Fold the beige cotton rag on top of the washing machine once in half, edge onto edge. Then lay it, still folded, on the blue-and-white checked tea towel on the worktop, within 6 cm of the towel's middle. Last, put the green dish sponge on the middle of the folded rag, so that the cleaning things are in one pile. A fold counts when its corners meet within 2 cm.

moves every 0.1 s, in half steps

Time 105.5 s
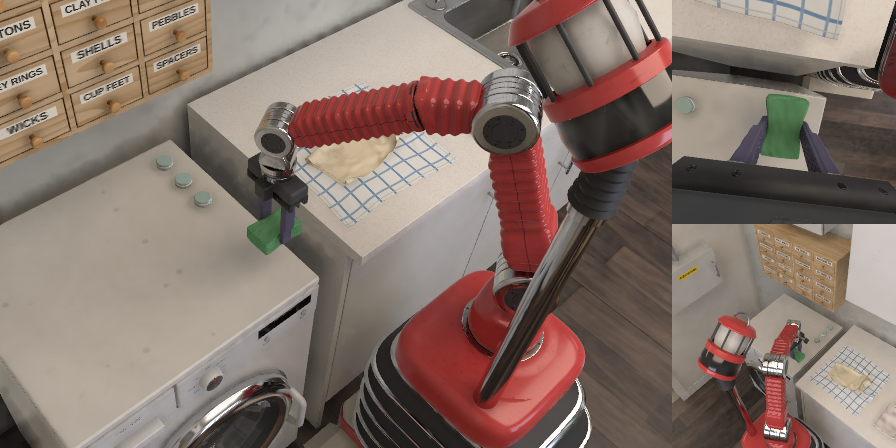C549 R497790498500600500568500426053

R554466590500494500500
R560486597501492498500
R562494601501494498500
R562498601501494498500
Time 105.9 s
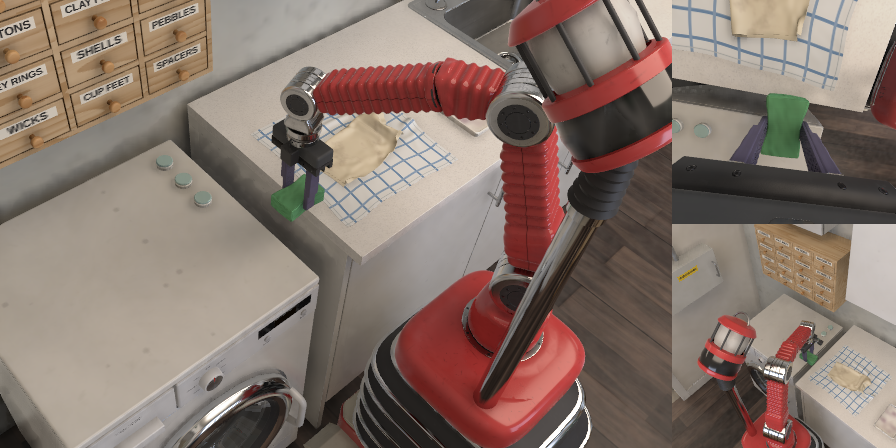C549 R508786517499600500571500429053

R562500601501494498500
R562500601501492498500
R562498601500492500500
R562500601500492500500
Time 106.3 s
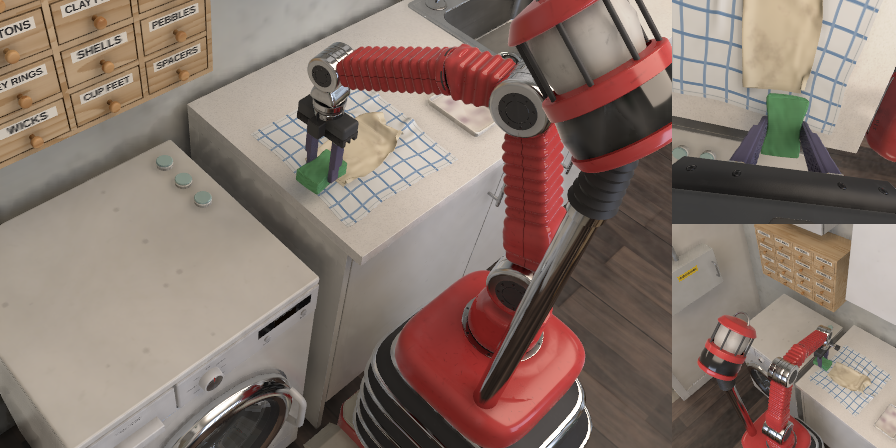C549 R521786537499600499574500433053

R562500601503494499500
R560500599503494499500
R560500597501494498500
R553508582501496498500
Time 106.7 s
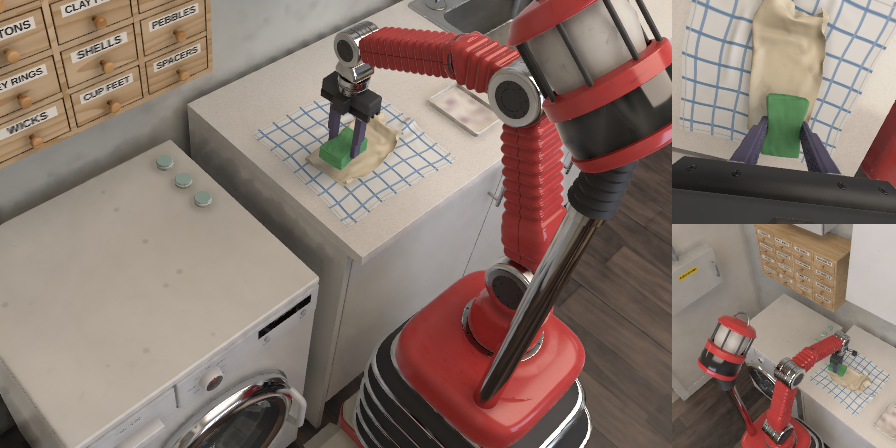C549 R533786557499600499577500436053

R543516568
R532520553503498499500
R525518541
R516512523
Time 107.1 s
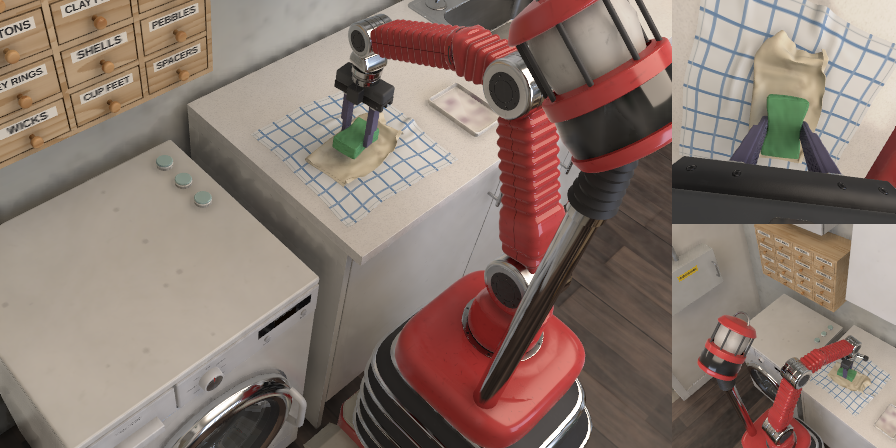C549 R541790569500600499578500438053

hold
hold
hold
R500496500
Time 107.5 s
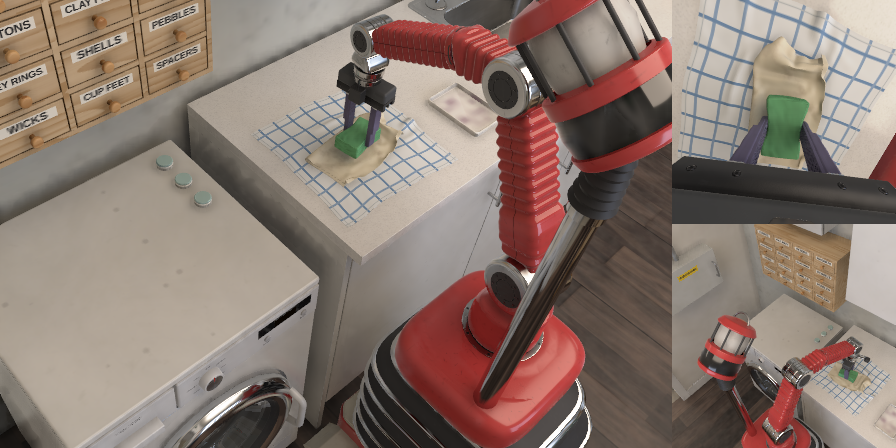C549 R542791570500600500578500438053

R500498500
R503508502
R505520506
R505528503
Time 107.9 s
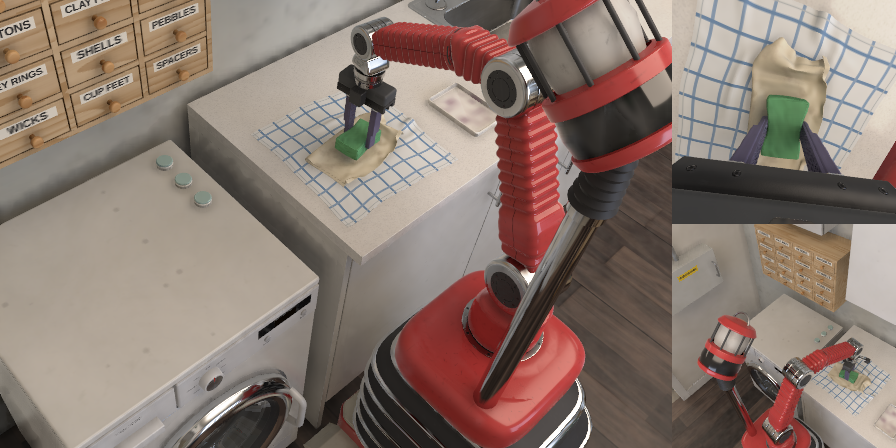C549 R542794571500600500578500438053

R502528501500500500530
R500516500
R500504500
hold
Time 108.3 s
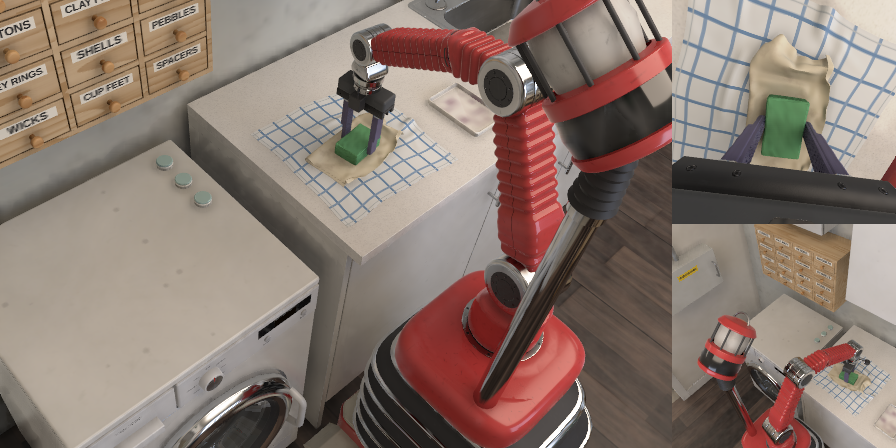C549 R542797571500600500578500438070

hold
hold
hold
hold
R503480499
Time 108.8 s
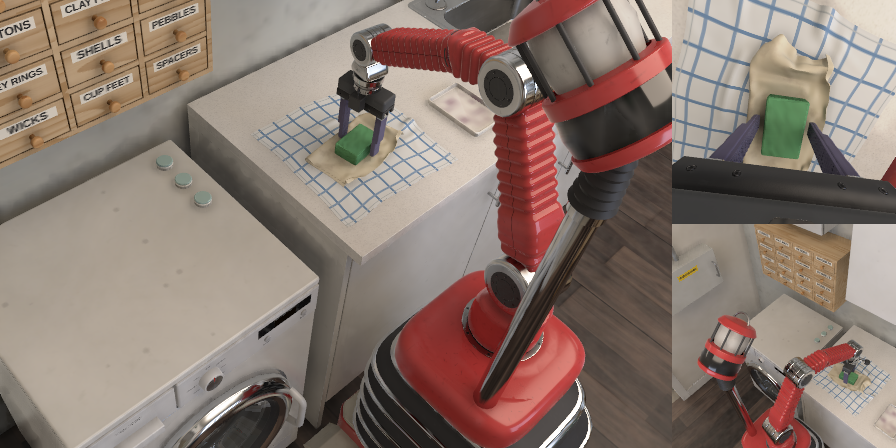C549 R542797571500600500578500438083

R503460499
R503434499
R505418496
R515406486
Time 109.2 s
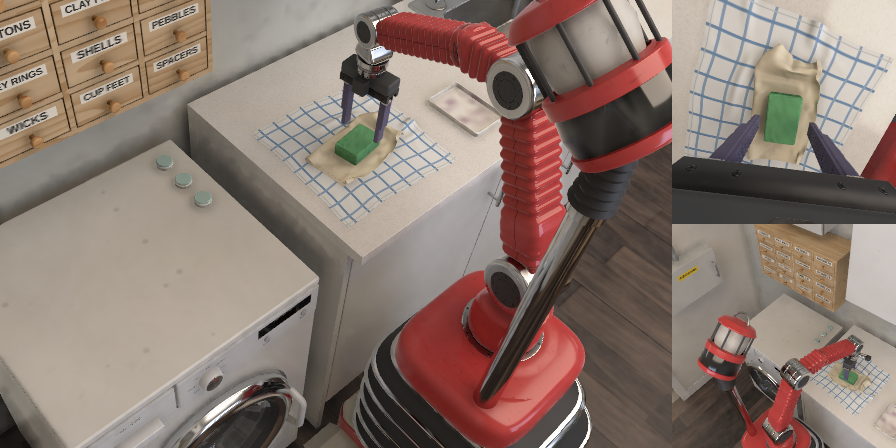C549 R543783571500600500578501438083

R525408474
R533412467
R534418465
R526434472
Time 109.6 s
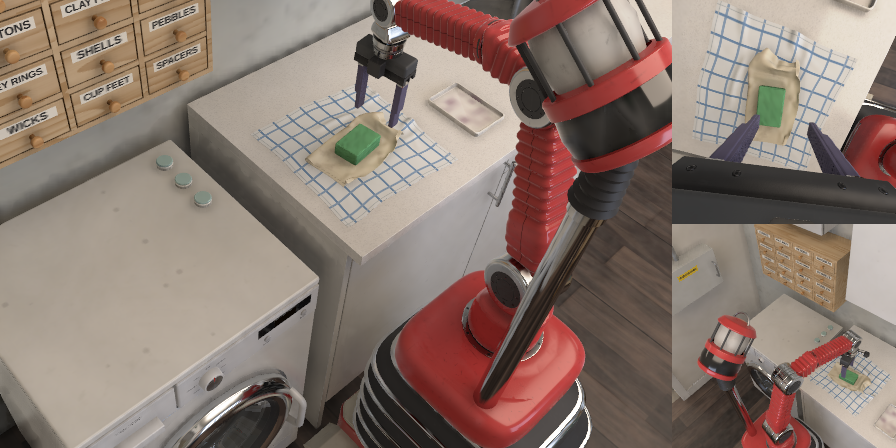C549 R549766564499600501578501438083

R519454479
R510476490
hold
hold
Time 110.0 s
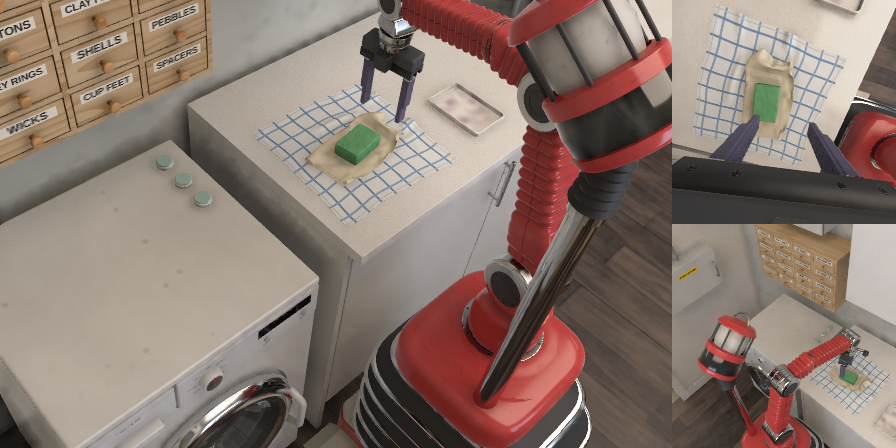C549 R551762562500600500578500438083

hold
hold
hold
hold
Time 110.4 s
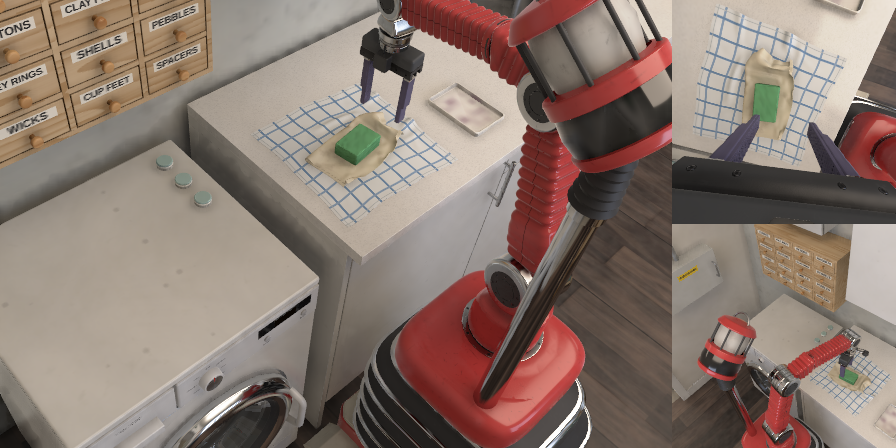C549 R551762562500600500578500438083

R501498498
hold
hold
hold
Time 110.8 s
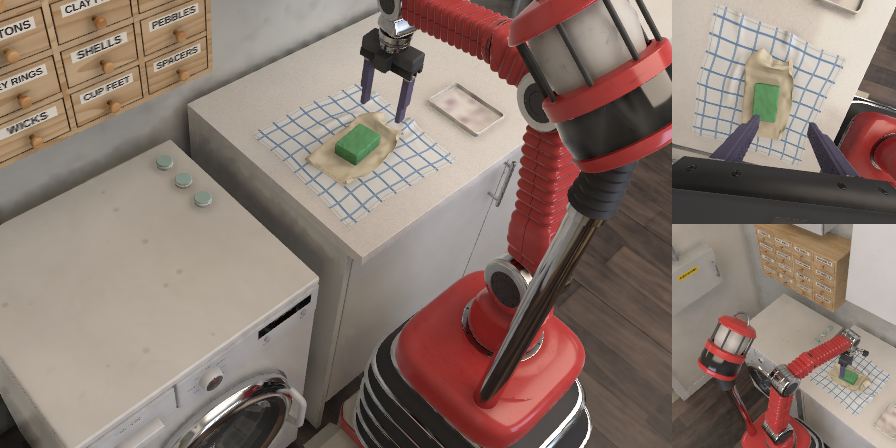C549 R551762562500600500578500438083

done
